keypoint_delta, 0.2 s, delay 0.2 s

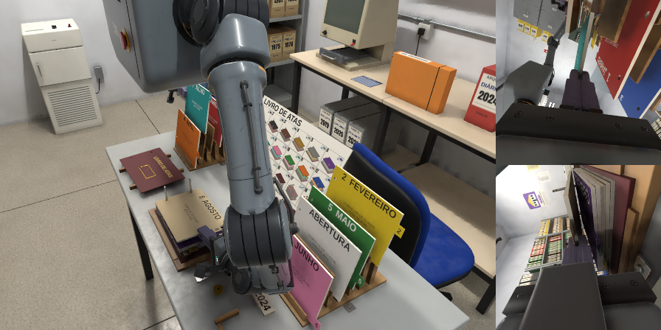R -119 708 709, -59 9 80, 4 100 -8, 4. L -233 557 1295, 45 5 -89, 87 21 44, 4. Base. Camera 773, 0 57 82, 100 0 0

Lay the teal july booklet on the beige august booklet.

R500500500499485501500515499 L489448481495460498504456505 B500500500
